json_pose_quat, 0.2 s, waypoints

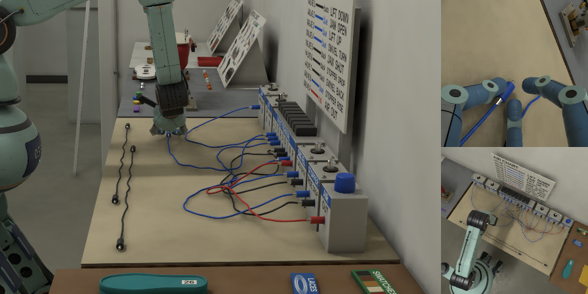R 391 290 809, -4 83 -56, 85 32 41, 22, tips 0 -19 147, 16 9 146, -16 9 147. Base. Camera 401 -1763 1344, 7 96 -28, 100 -6 2
{"arm": {"position": [0.391, 0.290, 0.809], "rotation": [0.243, -0.424, -0.775, -0.400], "gripper": 0.022, "thumb": [0.000, -0.019, 0.147], "index": [0.016, 0.009, 0.146], "middle": [-0.016, 0.009, 0.147]}, "base": [0.000, 0.000, 0.000]}

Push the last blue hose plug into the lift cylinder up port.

{"arm": {"position": [0.391, 0.292, 0.806], "rotation": [0.243, -0.421, -0.776, -0.403], "gripper": 0.021, "index": [0.015, 0.009, 0.147], "middle": [-0.017, 0.009, 0.147]}, "base": [0.000, -0.001, 0.000]}
